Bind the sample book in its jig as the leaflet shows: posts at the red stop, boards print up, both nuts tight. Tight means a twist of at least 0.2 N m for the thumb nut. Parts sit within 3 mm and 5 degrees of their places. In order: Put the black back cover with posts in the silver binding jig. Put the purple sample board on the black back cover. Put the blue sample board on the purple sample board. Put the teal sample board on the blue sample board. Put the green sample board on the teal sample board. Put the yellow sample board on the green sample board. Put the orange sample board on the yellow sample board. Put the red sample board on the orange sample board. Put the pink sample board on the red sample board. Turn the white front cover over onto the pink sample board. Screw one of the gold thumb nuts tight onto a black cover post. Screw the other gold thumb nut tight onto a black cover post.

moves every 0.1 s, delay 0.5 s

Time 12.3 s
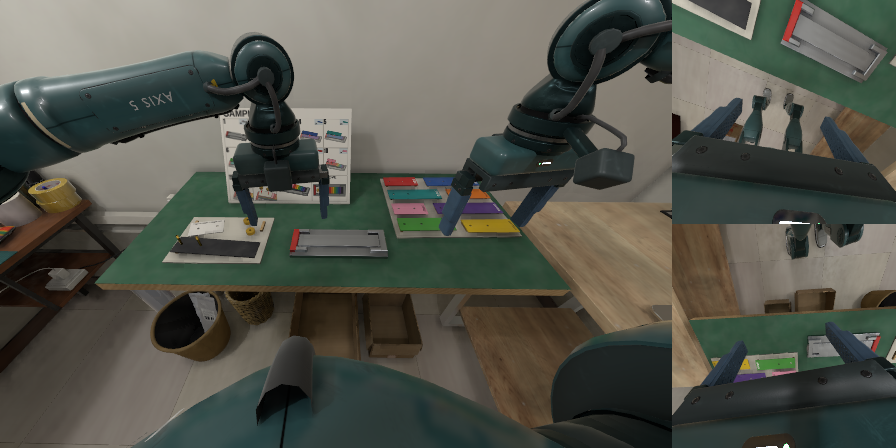C543 R554556312500600500401500484110e613490266 L478564324499600500599501515110e410520295

hold
L497501501500498500500
L493503503500495500497
L487505506500492500500
L481507509500488500497
L477508510500485500500
L476507510500485500500
L476506510500485500500
L476507509500485500496
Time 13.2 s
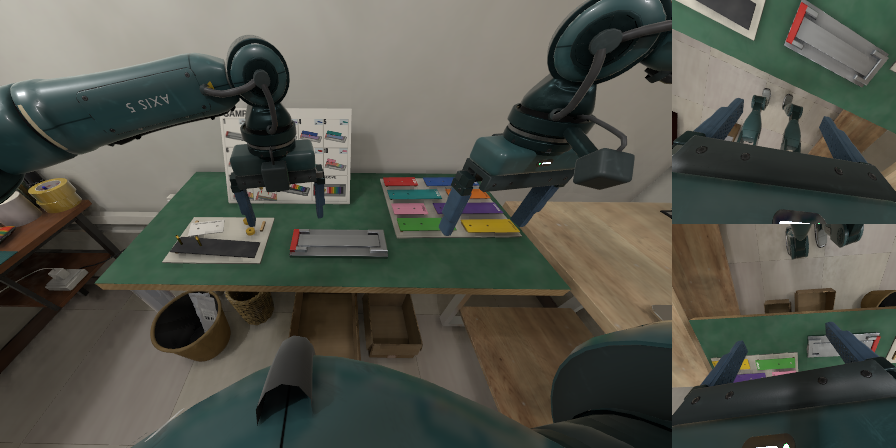C543 R554556312500600500401500484110e613490266 L476565325499600500598501520107e409521295

L476508509500485500500
L476508509500485500500
L476508510500485500500
L477507510500485500495
